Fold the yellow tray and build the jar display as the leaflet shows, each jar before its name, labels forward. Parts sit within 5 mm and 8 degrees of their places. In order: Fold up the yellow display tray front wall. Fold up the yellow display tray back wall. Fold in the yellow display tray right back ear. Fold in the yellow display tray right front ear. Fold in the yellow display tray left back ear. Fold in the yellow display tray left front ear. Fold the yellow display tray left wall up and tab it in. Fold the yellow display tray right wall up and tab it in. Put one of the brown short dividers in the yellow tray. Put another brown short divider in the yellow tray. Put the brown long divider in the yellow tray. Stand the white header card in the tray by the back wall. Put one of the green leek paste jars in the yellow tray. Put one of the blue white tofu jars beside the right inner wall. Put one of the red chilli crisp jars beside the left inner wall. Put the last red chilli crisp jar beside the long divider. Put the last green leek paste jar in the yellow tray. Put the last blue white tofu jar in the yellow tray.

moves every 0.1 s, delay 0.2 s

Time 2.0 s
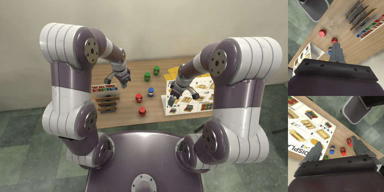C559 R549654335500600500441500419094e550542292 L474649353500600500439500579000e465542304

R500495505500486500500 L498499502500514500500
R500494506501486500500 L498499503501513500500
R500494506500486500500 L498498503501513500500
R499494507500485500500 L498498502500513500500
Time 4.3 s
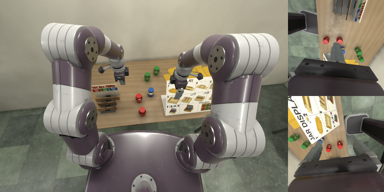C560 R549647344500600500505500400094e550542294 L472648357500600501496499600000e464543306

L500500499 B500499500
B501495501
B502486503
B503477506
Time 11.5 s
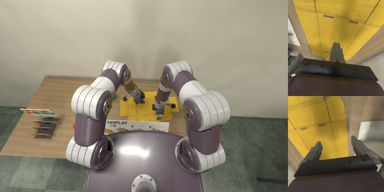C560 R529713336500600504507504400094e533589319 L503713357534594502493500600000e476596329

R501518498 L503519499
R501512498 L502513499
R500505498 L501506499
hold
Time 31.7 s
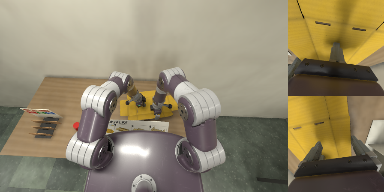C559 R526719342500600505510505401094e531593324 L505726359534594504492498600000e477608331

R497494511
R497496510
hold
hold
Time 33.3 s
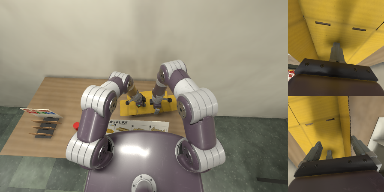C559 R525713350499600504510505401094e532590328 L505726359534594504493498600000e477608331

R500504515
R500504514
R499503513 L500511495
R499503511
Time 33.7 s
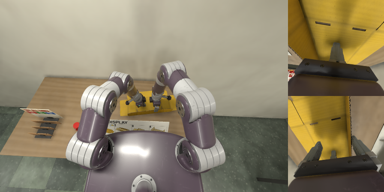C559 R525715356499600505510505401094e532593330 L505726359534594504493498600000e477608331

R499503509
R499502506
hold
hold
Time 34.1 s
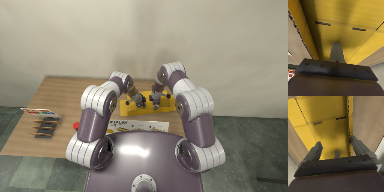C559 R525716359499600505510505401094e532594330 L505726359534594504493498600000e477608330

hold
hold
R500500499
R500499496
R500498492
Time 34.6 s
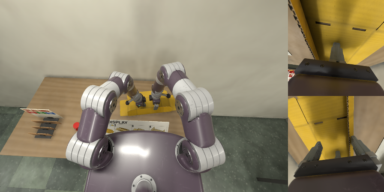C559 R525716359499600505510505401094e532594330 L505726359534594504493498600000e477608330

R501497490
R501498488
R501498488
R501499490
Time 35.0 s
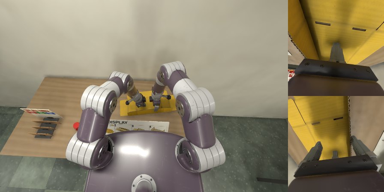C559 R525715355499600506510506401094e532592329 L505726359534594504493498600000e477608330

R501500492
hold
R500499499
hold
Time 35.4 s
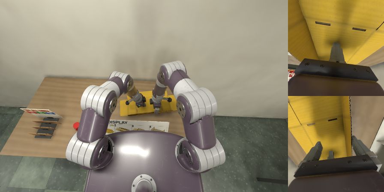C559 R525714351499600506510506401094e532591328 L505726359534594504493498600000e477608330

hold
hold
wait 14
R499500508
R498501515
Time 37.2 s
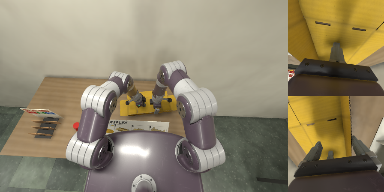C559 R525714350499600506510506401094e531590328 L505726359534594504493498600000e477608330

R498501516
R498502514
R499503515
R499504514
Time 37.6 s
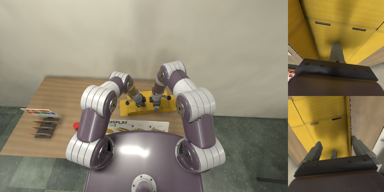C559 R525715356499600506510506401094e532592329 L505726359534594504493498600000e477608330

R499505514
R499506513
R499507512
R499507511501499500500
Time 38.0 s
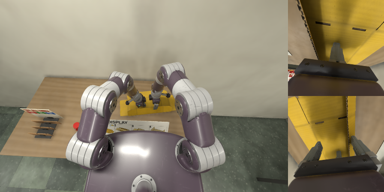C559 R524717361499600505510505401094e532596331 L505726359534594504493498600000e477608330

R500506509
R500505507
hold
L500512495
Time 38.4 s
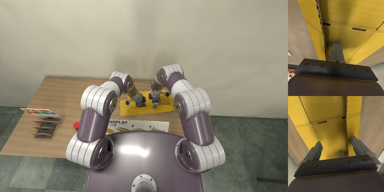C559 R524719364499600504511504401094e532599333 L505726359534594504493498600000e477608331

hold
hold
hold
hold
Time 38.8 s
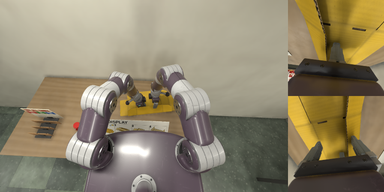C559 R524719364499600504511504401094e532599333 L505726359534594504493498600000e477608331

hold
hold
hold
hold
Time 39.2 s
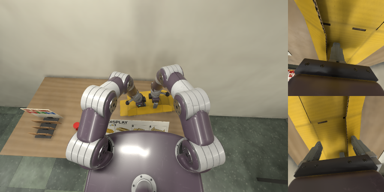C559 R524719364499600504511504401094e532599332 L505726359534594504493498600000e477608331

R500499502
R500495499502500500500
R501492495
R501491491
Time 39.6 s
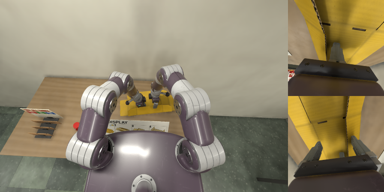C559 R524718363499600505511505401094e532598332 L505726359534594504493498600000e477608331

R501492488
R501493486
R501494487
R502495487
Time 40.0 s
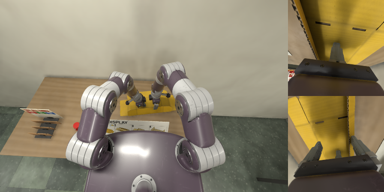C559 R524714358499600506511506401094e532593330 L505726359534594504493498600000e477608331

R502497488
R502499490
R501499493
R501499495
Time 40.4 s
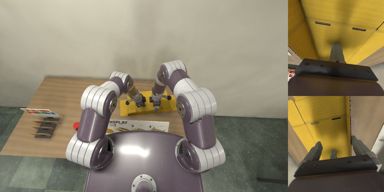C559 R525713353499600506511506401094e532590328 L505726359534594504493498600000e477608331

L500511495
hold
hold
hold
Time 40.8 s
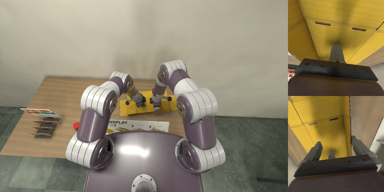C559 R525713352499600506511506401094e532589328 L505726359534594504493499600000e477608330

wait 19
R500500496
R500500492
R501499491
R502498491
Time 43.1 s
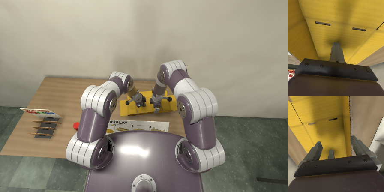C559 R525713350499600506511506401094e531589327 L505726359534594504493499600000e477608330

R502496487
R502492487
R501487496
R499484508
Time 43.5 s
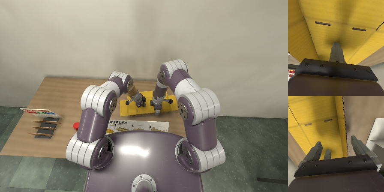C559 R526711345499600506511506401094e531586325 L505726359534594504493498600000e477608330

R498489516499500500500
R497496521498500500500
R498501529497500499500
R498502534496500499500
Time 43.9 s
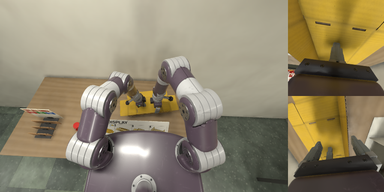C559 R525706351499600505511505401094e532583326 L505726359534594504493498600000e477608330

R497503536496500500500
R496504534496500500500
R496505532496500499500
R496507529497500499500
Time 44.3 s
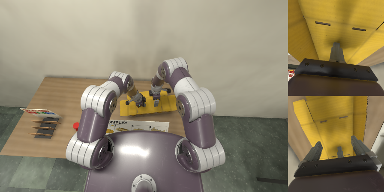C559 R524708366500600498511498401094e533591331 L505726359534594504493499600000e477608330

R495510528498500500500
R495513528
R496519527500500500500
R497524525
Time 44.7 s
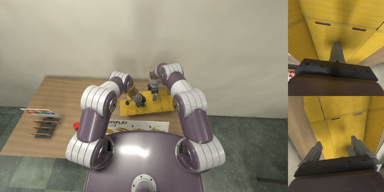C559 R522712378500600493511493401094e533604335 L505726359534594504493499600000e477608330

R498527518
R498526511
R499520504
R500515500
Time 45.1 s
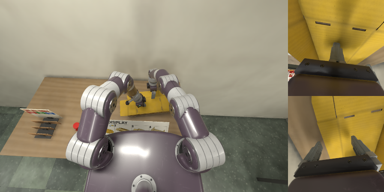C559 R521722386501600493511493401094e533624336 L505726358534594504493499600000e477608330

R500508500
R500503500
hold
hold
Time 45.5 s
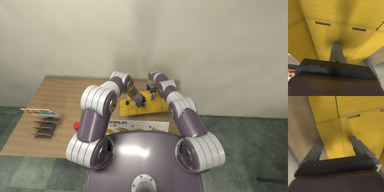C559 R521726386500600493511493401094e534629335 L505726359534594504493499600000e477608330

hold
R500500498
R501500496
R501500495
R501499495
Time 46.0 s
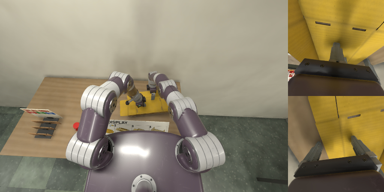C559 R521727385500600494511494401094e534628335 L505726359534594504493499600000e477608330

R500500495
R501501495
R501501494
R501500493
